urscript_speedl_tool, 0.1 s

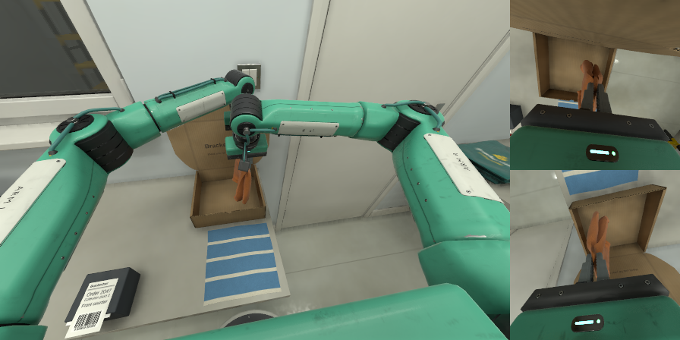R -28 370 418, -4 96 29, -99 0 -15, 7. L -49 369 544, -2 100 7, 99 1 15, 7. Base. Camera 646, 0 69 73, 100 0 0

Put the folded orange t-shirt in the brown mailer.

speedl(in_tool([0.017, -0.046, 0.052, 0.00, 0.00, 0.00]), a=5) # right
rq_move(246) # right
speedl(in_tool([-0.001, 0.045, 0.046, 0.00, 0.00, 0.00]), a=5) # left
rq_move(241) # left
set_base([0.000, 0.000, 0.00])
